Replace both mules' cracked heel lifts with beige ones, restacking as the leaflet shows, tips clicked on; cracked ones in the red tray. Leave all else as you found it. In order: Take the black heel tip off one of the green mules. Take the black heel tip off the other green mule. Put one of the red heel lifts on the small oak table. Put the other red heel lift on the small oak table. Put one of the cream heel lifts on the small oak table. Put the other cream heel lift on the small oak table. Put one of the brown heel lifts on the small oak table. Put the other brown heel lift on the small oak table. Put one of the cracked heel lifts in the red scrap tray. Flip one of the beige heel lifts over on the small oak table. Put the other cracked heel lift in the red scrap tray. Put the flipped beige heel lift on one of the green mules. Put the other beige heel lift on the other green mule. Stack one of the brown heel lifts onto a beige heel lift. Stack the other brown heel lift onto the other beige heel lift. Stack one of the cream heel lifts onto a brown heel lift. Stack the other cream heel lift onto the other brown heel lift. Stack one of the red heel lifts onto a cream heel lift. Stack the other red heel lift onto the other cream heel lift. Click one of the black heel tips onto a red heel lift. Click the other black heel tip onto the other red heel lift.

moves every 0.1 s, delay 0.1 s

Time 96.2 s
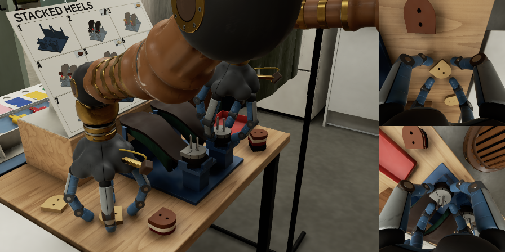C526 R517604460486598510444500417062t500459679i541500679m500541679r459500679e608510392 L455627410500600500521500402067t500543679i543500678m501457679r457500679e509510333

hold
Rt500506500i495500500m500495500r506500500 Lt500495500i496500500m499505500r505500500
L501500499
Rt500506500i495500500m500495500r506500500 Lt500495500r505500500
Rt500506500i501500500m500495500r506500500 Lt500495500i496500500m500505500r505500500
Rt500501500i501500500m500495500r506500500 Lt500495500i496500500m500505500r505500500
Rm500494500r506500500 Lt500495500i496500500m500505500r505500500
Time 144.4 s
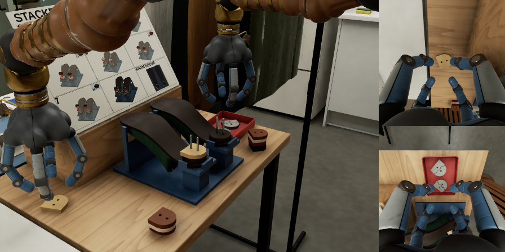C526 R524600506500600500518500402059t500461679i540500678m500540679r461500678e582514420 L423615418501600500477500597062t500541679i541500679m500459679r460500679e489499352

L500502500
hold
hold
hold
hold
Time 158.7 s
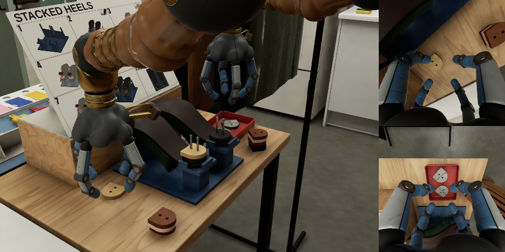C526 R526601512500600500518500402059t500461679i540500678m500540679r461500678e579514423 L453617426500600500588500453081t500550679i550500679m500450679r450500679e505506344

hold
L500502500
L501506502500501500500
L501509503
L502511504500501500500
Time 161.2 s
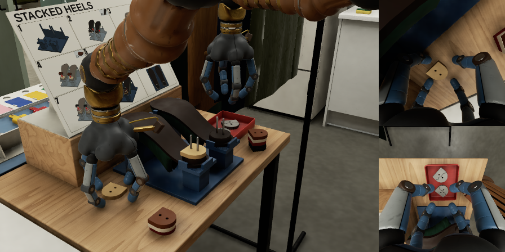C526 R526601512500600500518500402059t500461679i540500678m500540679r461500678e579514423 L454627430500600500588500452075t500547679i547500679m500453679r453500679e500502353

Lt500496500i495500500m500505500r505500500
Lt500496500i495500500m500505500r505500500
Lt500496500i495500500m500505500r505500500
Lt500496500i495500500m500505500r505500500
Lt500496500i495500500m500505500r505500500
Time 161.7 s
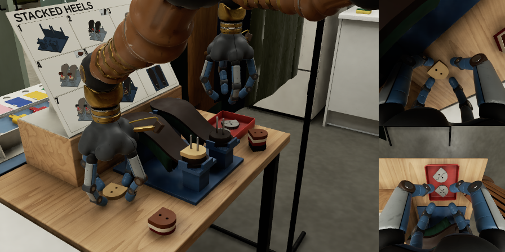C526 R526601512500600500518500402059t500461679i540500678m500540679r461500678e579514423 L454627430500600500588500452062t500541679i541500679m500459679r459500679e500502353

Lt500496500i495500500m500505500r505500500
Lt500496500i495500500m500505500r505500500
Lt500496500i495500500m500505500r505500500
Lt500496500i495500500m500505500r505500500
Lt500496500i495500500m500505500r505500500
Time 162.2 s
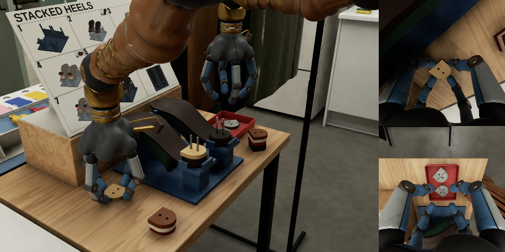C526 R526601512500600500518500402059t500461679i540500678m500540679r461500678e579514423 L454627430500600500588500452050t500535679i534500679m500465679r466500679e500502353

Lt500501500i500500499m500501500r502500500
Lt500497498i495500497m500506497r505500497
Lt500493497i490500495m500511495r510500495
Lt500490496i486500494m500514494r513500494
hold
Lt500492497
hold
Li487500495
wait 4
Lt500494497i490500496m500511496r510501496
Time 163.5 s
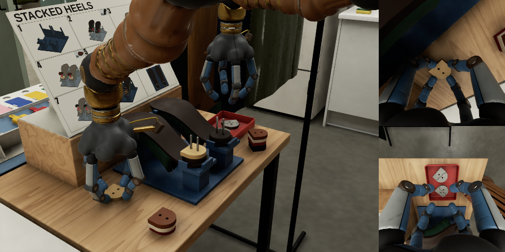C526 R526601512500600500518500402059t500461679i540500678m500540679r461500678e579514423 L454627430500600500588500452046t500533678i532500678m500467678r469500678e500502354

Lt500495498i492500497m500509497r508501497
Lt500496499i493500498m501507498r506501498
Lt500496499i494500498m501506498
L501498497t500497499r505500498
L501496497i495500498m501505498
L500494496r504500498
L500491495
L500489494m500504498
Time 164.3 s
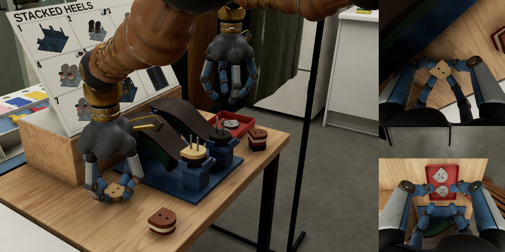C526 R526601512500600500518500402059t500461679i540500678m500540679r461500678e579514423 L454625429500600500588500452047t500534679i533500679m500467679r468500678e501503352

L500488493r504500499
L500490493i496500499
L500493495
L500496497
hold
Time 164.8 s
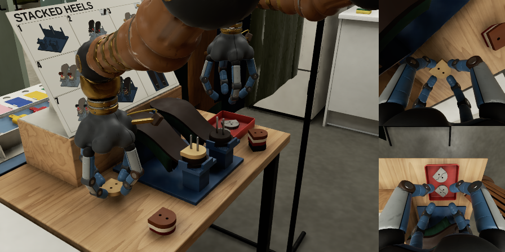C526 R526600512500600500518500402059t500461679i540500678m500540679r461500678e579514423 L454621426500600500588500452048t500534679i533500679m500467679r468500679e504506346

Lr503500499
hold
L501499498
L502496497
L504493495500498500500
L505488492500495500500
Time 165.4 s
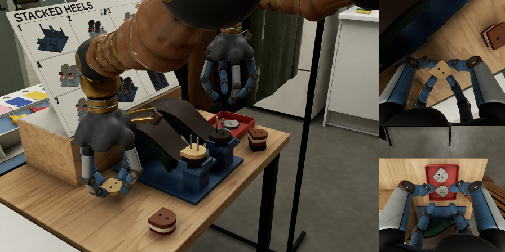C526 R526601512500600500518500402059t500461679i540500678m500540679r461500678e579514423 L454620426500600500588500452048t500534679i533500679m500467679r468500679e505506345

L507483489500493500500
L510477487501491500500
L514473486500489500500
L517473488500487499500
L520474494500485499500
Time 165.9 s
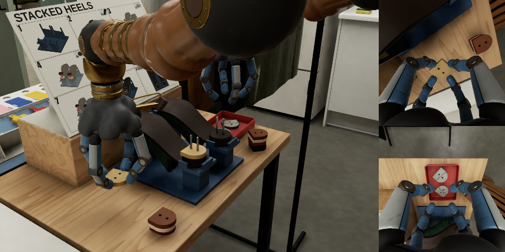C526 R526600512500600500518500402059t500461679i540500678m500540679r461500678e579514423 L460608420500600500595500468048t500534679i533500679m500467679r468500679e513511332

L523476499499483500500
L525478503499483500500
L526478504500483499500
L526478504500483499500
L527479504500483500500
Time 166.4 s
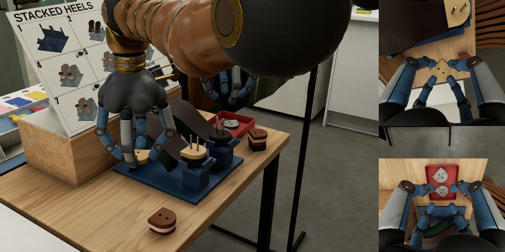C526 R526601512500600500518500402059t500461679i540500678m500540679r461500678e579514423 L471596421500600501600500496048t500534679i533500679m500467679r468500679e517512327

L527479505500483500500i495500498m501504499
L527481507499483499500
L526485510499483499500
L526489515500483499500
L526492520500483500500
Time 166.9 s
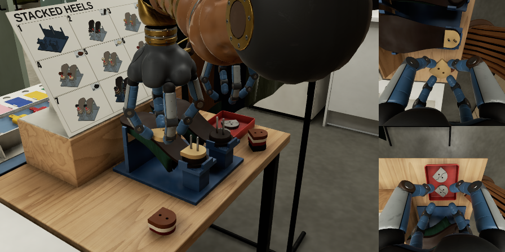C526 R526600512500600500518500402059t500461679i540500678m500540679r461500678e579514423 L486586425500600500596500529048t500534679i533500679m500467679r468500679e520513326

L526496525500483500500
L527500528500484499500
L527500529501483499500
L527500528501483500500
L527500528501484500500
